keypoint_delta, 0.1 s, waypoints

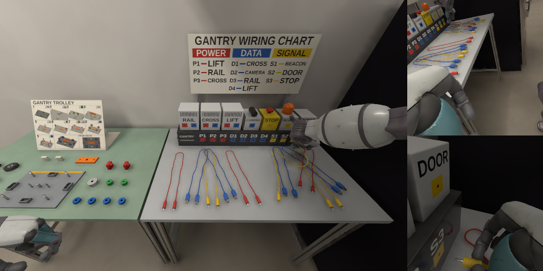R 555 558 622, 1 91 41, 100 0 -3, 0, tips 22 43 133, 29 69 136, 9 56 78. L -413 462 91, 13 97 -22, -86 0 -51, 11, tips 24 -36 133, 26 -81 135, 8 -54 93. Base. Head 0 37. Camera 604, 0 60 80, 100 0 0

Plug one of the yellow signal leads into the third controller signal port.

R500500502500500500500500500t503508496i501491494m500500499 L501499500503501503496501498t500500500i500500500m500500500 B500500500 E499500
